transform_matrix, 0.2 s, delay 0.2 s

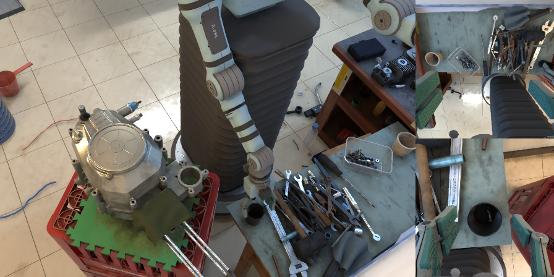R 428 -170 634, 26 -3 -97, -13 -99 0, 81. L 552 212 1027, 0 0 -100, 0 -100 0, 120. Camera 731 -604 1740, -46 32 -83, 51 86 5
right matrix: 0.958 -0.127 0.258 0.428 -0.122 -0.992 -0.034 -0.170 0.260 0.001 -0.966 0.634; gripper: 0.081
left matrix: 1.000 0.000 -0.001 0.552 0.000 -1.000 0.000 0.212 -0.001 0.000 -1.000 1.027; gripper: 0.120

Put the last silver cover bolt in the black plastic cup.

right matrix: 0.958 -0.126 0.258 0.428 -0.122 -0.992 -0.033 -0.170 0.261 0.000 -0.965 0.640
left matrix: 1.000 0.000 0.000 0.552 0.000 -1.000 0.000 0.212 0.000 0.000 -1.000 1.028
